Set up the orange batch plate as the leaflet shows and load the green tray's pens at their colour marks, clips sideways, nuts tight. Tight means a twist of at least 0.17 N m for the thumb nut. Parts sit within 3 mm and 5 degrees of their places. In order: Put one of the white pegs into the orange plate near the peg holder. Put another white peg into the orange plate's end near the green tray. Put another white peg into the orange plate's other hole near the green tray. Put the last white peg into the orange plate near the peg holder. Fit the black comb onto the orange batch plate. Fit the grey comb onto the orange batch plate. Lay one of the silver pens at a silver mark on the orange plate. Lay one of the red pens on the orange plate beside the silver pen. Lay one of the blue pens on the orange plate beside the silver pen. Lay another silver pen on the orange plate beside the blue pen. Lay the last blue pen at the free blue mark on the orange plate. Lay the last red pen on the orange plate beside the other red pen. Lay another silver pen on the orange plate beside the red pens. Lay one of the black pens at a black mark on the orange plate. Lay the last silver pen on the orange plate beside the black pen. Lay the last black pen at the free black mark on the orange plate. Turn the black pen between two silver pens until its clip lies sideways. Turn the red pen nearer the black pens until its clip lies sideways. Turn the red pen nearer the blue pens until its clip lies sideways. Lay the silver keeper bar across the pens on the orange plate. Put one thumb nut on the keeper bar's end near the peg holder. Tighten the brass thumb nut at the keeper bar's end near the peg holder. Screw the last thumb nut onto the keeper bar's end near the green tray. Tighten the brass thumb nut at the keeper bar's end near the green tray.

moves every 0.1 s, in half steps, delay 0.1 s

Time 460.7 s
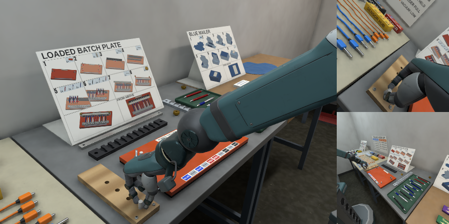C524 R490605363500600500416500555000t515536624i516558626m506543574e577502311

Rt500502499i500497499
Rt501507497i501493497m500500498
Rt501511496i502489496m500500497
Ri502490496m500500497
Rt501511496i502490496m500500497
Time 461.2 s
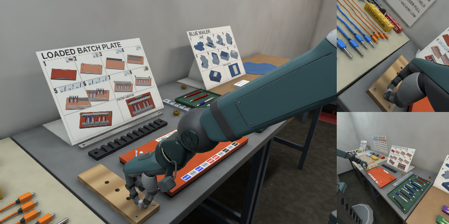C524 R490605363500600500416500555000t515537624i516557625m506544571e577502311

Rm500500497
Rm500500497
hold
R500496500t501510497i501489496m500500497
R500478500
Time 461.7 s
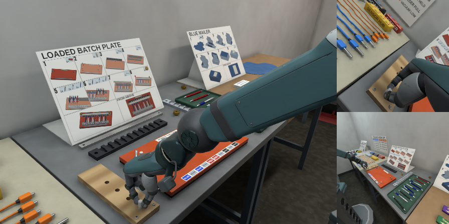C524 R490604363500600500416500555000t515537624i516557625m507544567e578502311

R500456500m500500497
R501434502
R505424509500504500500m500501498
R523444536500512500500
R539472565499522498500
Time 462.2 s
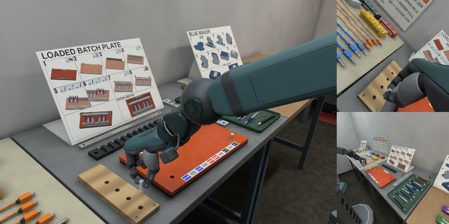C524 R493588368500600500420500560000t515537624i516557625m507545564e585503306

R551490581499526498500
R558500582500526500500
R557512571502524499500
R550524559502520499500
R536534544502514499500
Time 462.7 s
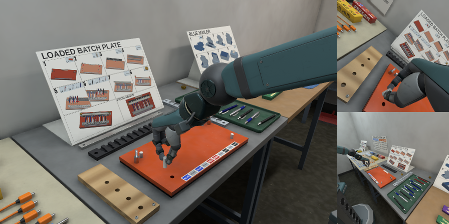C524 R505590385500600499433500575000t515537624i516557625m507545564e582503306

R523536528502508499500
R512524514
hold
hold
R501500502
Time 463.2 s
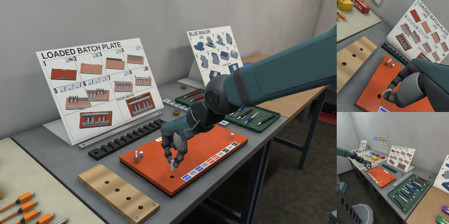C524 R508595388500600500436500577000t515537624i516557625m507545564e579503308

hold
hold
R500516500
R498532501
R498530501
R500520500
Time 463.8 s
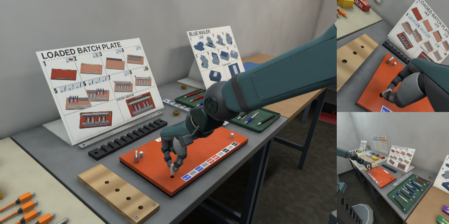C524 R507600388500600500436500577000t515537624i516557625m507545564e577502310

R502512499
R502512499
R500514500
R500514500
hold
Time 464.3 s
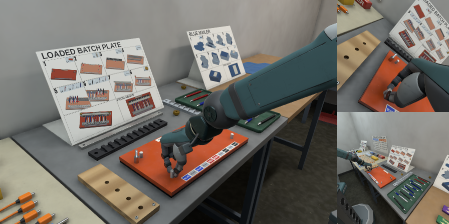C524 R508603388500600500436500577000t515537624i516557625m507545564e576502312

hold
hold
Rt501508498i501492498m500500499
Rt500503499i500497499
Rt500499500i500501500m500500501
Rt500497500i500503500m500500501
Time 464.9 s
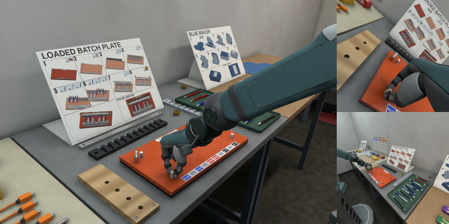C524 R508603388500600500436500577000t515536624i516557625m507545563e576502312

Rt500495500i499505500
hold
Rt500497500m500500502
Rt500498500i500502500
R500496500t501494500i500506500m500498505
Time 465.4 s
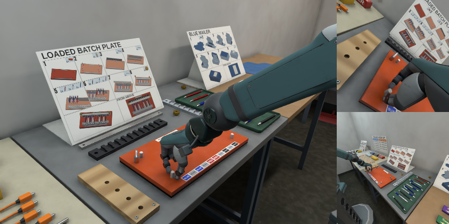C524 R508604388500600500436500577009t515531624i515563625m507545566e576502312

R500474500t501483500i500517500m500499504
R498452504
R485446522502498499500m499500505
R468452546502494496500
R453474568504492495500m500500504
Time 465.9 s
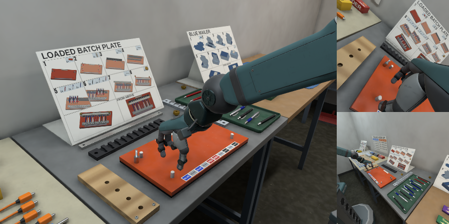C524 R504593393501600501434500576032t516515624i515580625m506543573e576502312

R449492580506490494500
R447500585508490493500
R448500587508490493500
R448500587509490495500
R449502589509490495500
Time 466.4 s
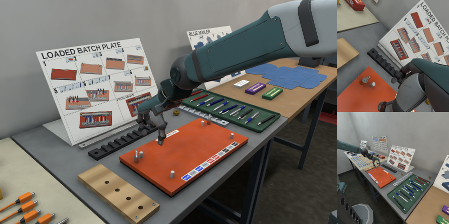C524 R490592416507599507428500569033t516514624i515580625m506544574e561506331

R452502589508490493500
R453506587509490495500
R457516578
R462526567504498500500
R472530553
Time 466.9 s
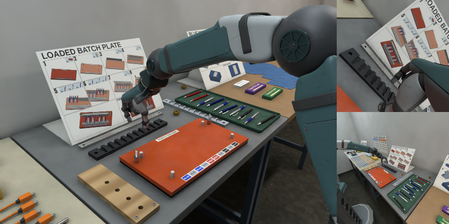C524 R478595438511599512423501564033t516514624i515580625m506544574e548516348

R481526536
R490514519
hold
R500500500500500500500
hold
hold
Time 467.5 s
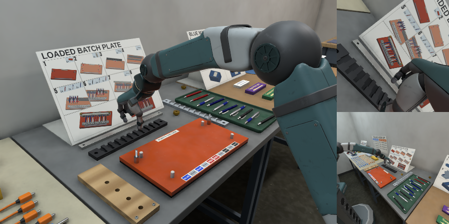C524 R475598443511599513424500564033t516514624i515580625m506544574e545520353

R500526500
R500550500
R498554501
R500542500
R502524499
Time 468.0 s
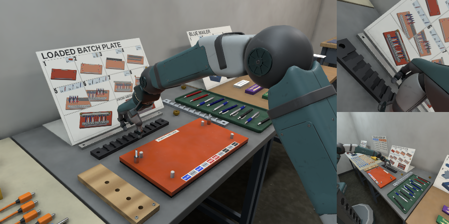C524 R475609443511599513424500564033t516514624i515580625m506544574e543522355

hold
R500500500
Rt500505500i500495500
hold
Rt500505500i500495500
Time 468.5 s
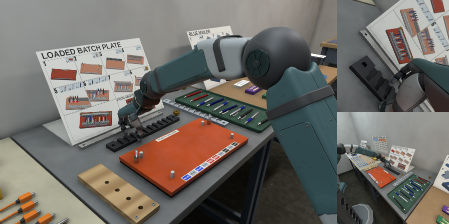C524 R475610443511599513424500564028t516517624i515576625m506544574e543523356

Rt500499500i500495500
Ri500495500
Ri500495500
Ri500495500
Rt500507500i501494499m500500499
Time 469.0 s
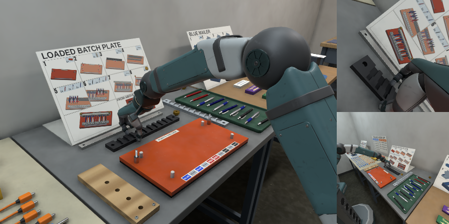C524 R475610443511599513424500564027t515515624i515570626m506544574e543523355

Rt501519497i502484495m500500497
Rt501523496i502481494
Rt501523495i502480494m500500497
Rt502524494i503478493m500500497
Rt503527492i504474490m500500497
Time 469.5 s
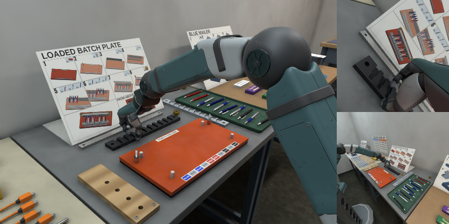C524 R475609443511599513423500564019t515521624i515567625m507544570e543522355

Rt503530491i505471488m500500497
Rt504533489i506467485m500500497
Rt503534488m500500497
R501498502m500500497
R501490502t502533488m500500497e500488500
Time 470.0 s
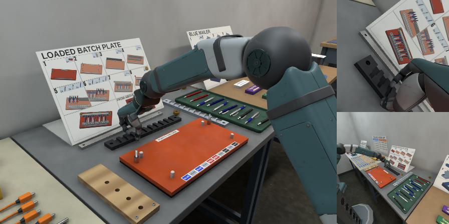C524 R475609443511599513423500564018t516523624i516567625m507544565e543522355

R501478502i506466484m500501498e500476500
R502466499t501528491i505469487m500501498e500466500
R500460500t500521494i504475490e502462499
R500450500i505475491e502458499
R501450502t500525493i505471488e503456498
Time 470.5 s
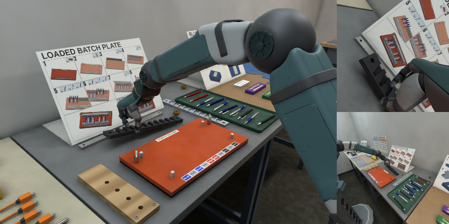C524 R475600443511599513424500564018t516523624i516568625m507545562e543514355

R503454501t500526492i504469487e502456499
R500456500t501530490i503466484e502456499
R500456500t503532489i502465483e500458500
R500456500i501466484e502458499
R503460501e500458500
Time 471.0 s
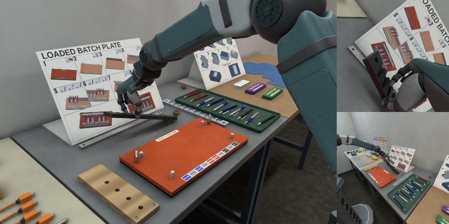C524 R475588443511599513424500564018t514523624i517568626m507545562e543502355

R503458501e500458500
R503456501e502458499
R500458500e500460500
R501460502e500460500
R501458502e500458500
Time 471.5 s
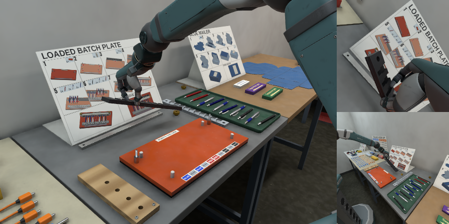C524 R475577443511599513424500564018t516523624i516568625m507545562e543491355

R503454501e502456499
R503458501e502458499
R503460501e500460500
R501462502e500460500
R501456502e502458499
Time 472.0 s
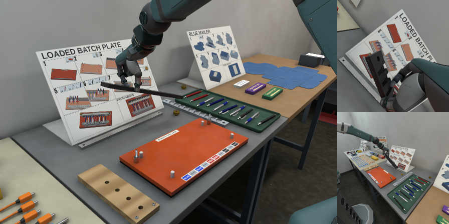C524 R475565443511599513424500564018t516523624i516568625m507545562e543479355

R502456499e502458499
R503458501e502458499
R503458501e500458500
R501458502e500458500
R501458502e500458500
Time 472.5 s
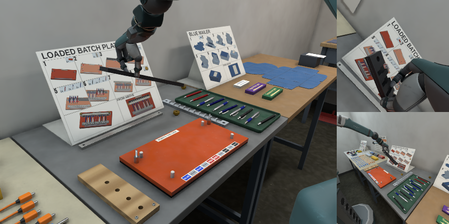C524 R475553443511599513424500564018t516523624i516568625m507545562e543468355

R503458501e500458500
R503464501e500460500
R503472501e499464503
R503482501e499476503
hold
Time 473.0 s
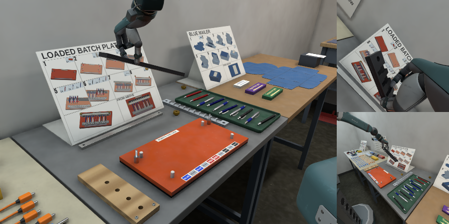C524 R475546443511599513424500564018t516523624i516568625m507545562e543459356

hold
R500496500
hold
hold
R503522501
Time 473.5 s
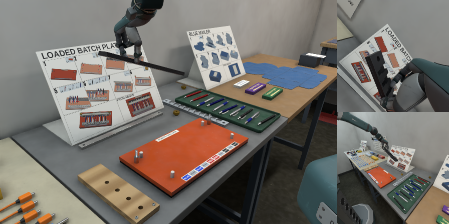C524 R475546443511599513424500564018t516523624i516568625m507545562e543459355

R503548501t501531489i505465483
R501572502
R501586502
R503592501
R503592501
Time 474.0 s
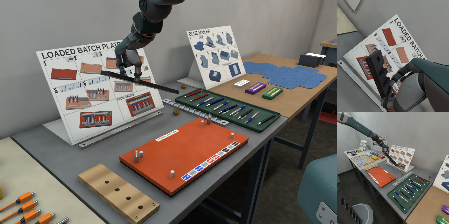C524 R475565443511599512424501564018t514523624i518568626m507545562e539465361

R503594501
R503592501
R502584499t504531490i503465483
R502574499
R500560500
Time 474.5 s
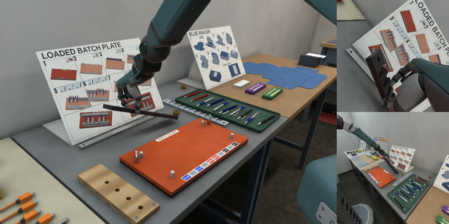C524 R475589443511599512424501564018t515523624i516568625m507545562e533477368

R501550502
R503542501
R503540501
R500536500
R500534500
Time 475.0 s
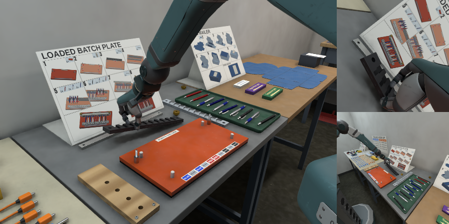C524 R475602443511599513424501564018t517523624i515567625m507545562e530485372

R500530500
R500524500
R501520497
R501516497t499531489i507464482
R500512500
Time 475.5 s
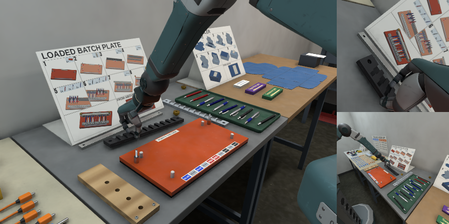C524 R475608443511599513424500564018t517523624i515567625m507545562e529489374

R500508500
R500508500500500500500
hold
hold
Rt498525493i505473489
Rt499509498i502490497
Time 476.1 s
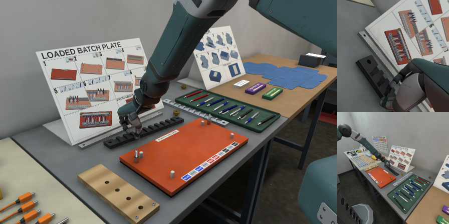C524 R475608443511598514423499564019t517522624i515567625m507545562e529490374

Rt500499500i500501500
Rt500495500i499507501
Rt500485501i498520503m500500502
Ri499522502m500499507
Rt499494501i500521501m500498508
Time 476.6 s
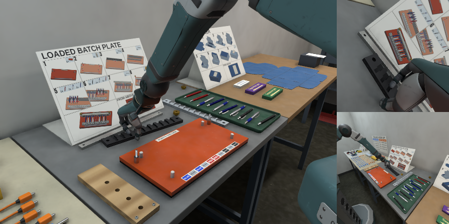C524 R475609443511599513424499564026t517517624i515570625m507545564e529490374

Ri500517500m500499507
Rt499500500m499500505
Ri501506500
R502500499i501503500
R502478499i501501500m500500501
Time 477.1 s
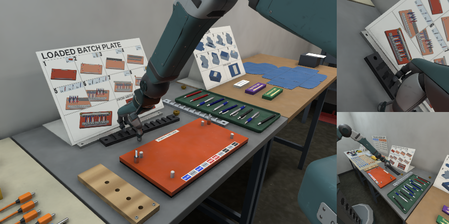C524 R475609443510599514424499564037t515514624i515588625m506543573e529490374

R503448501i501498500
R508420507500502500500i500493500
R519418517500504500500i500493500
R538456534498510501500i500494500
R552500546498514501500
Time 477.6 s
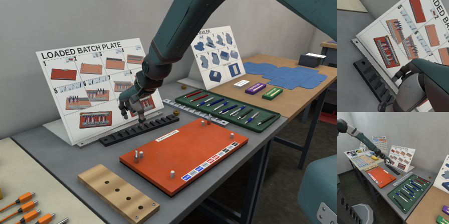C524 R478593445511599513425499566034t515513624i515582625m506543574e534480371

R547526542500512500500
R533530530500506500500
R517518513
R507506505500502500500
hold
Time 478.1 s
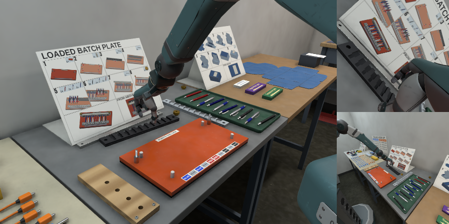C524 R487598453512599512430500572033t515513624i516580625m506543574e537484376

hold
R492514509499504503500
R482528517496508505500
R480540518496508505500
R486542515498506504500
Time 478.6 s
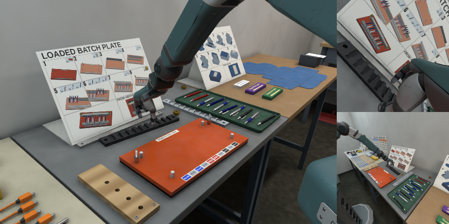C524 R485602456510599509433500574033t515513624i516580625m506543574e535490378

R494536506499504503500
R500528500
R502514499
R500504500500500500500
R500500500
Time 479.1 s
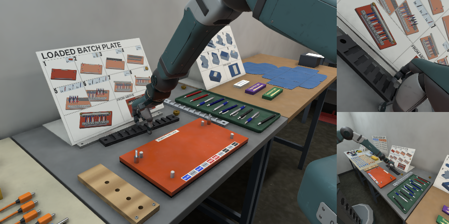C524 R483610457508599508435500576033t515513624i516580625m506543574e534495380

Rt500504500i500495500
hold
Rt500504500i500495500
Rt500504500i499502500
hold
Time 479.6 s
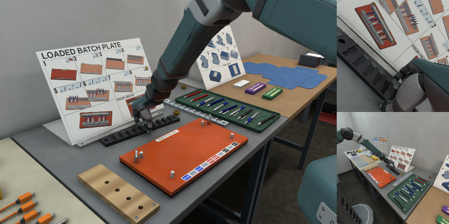C524 R483610457509599508435500576026t515519624i515577625m506543574e534495380

Rt500504500i500503500
hold
Rt500499500i500499500
Rt501507499i501490499m500500499
Rt501520495i502478496m500500497
Rt503533489i504467490
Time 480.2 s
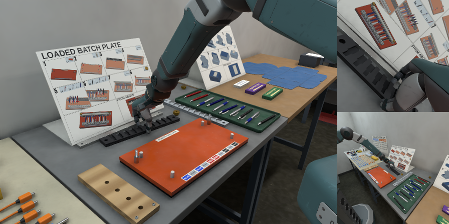C524 R483610457508599508435500576022t515522624i515575625m506543573e534495380

Rt503535487i504466488m500500497
Rt504536487i505465487m500500497
Rm500500497
Rm500500497
Rt504536486m500500497
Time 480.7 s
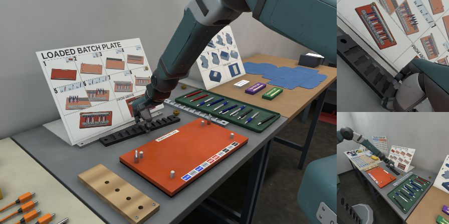C524 R483610457509599508435500576020t515523624i514573625m506543568e534495380

hold
R500496500m500500497
R500476500
R500452500
R500428500m500501499
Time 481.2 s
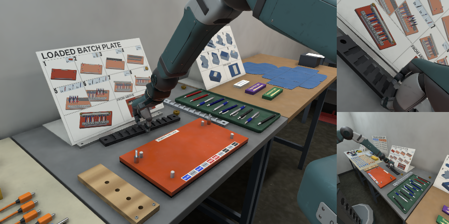C524 R483605457508599508435500576020t515523624i514573625m506543564e534492379

R502412499
R500404500
R502408499497502499500
R503424498490512503500
R510448497481522506500
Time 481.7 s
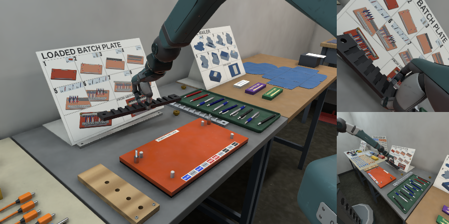C524 R484583457508599506436500577020t515524624i514574625m506544563e539477373

R514472497474532508500
R514488497473538509500
R515496494473540509500
R515496494474540508500
R518496495473540506500
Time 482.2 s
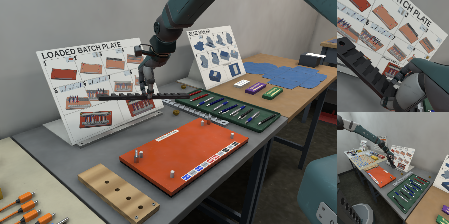C524 R487578454498598481463517592020t515524624i514574625m506544563e540477373

R518496495473542506500
R518498495475542505500
R517498493476542502500
R516498491476544502500
R517498490478544501500
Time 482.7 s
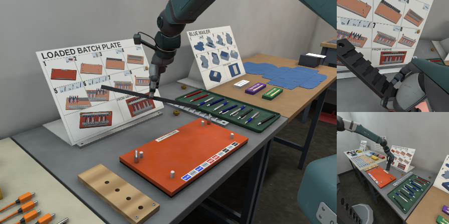C524 R491577452482591463500538592020t515524624i514574625m506544563e542479375

R518498492478544498500t503535486m500501499
R518498492478544498500
R516498491479544496500
R515496489479544496500
R516496488480544493500
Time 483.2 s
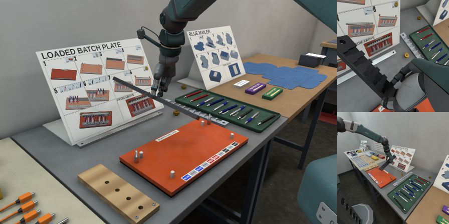C524 R494577449466583456537555575021t515524624i514574625m506545562e542481377

R516496488480544493500
R516498488481544490500
R514496488482544489500
R514496488484544488500
R515496487483544487500
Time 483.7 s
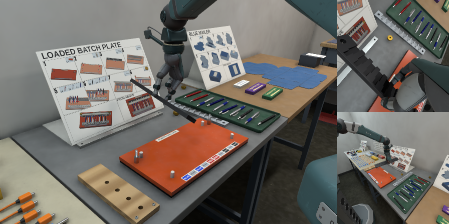C524 R498576446454579459567561542021t515524624i515574625m506545562e542483379

R515496487484544484500
R514496488484544484500
R513496486485542481500
R513496486486542480500
R511494487488542479500
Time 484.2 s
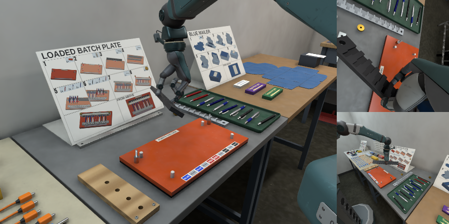C524 R502575443451581468585552502021t515524624i515574625m506545562e541487380

R512496484487542477500
R512496484488540475500
R511496487490540474500
R511494487490540471500
R510494485490538471500
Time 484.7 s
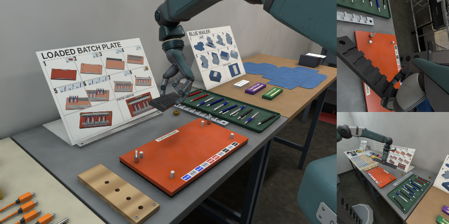C524 R505574439460589477588530462021t515524624i515574625m506545562e539494383

R508496486492536470500
R509500488491534468500
R509522488493528472500
R510546490495522480500
R509564492499512489500
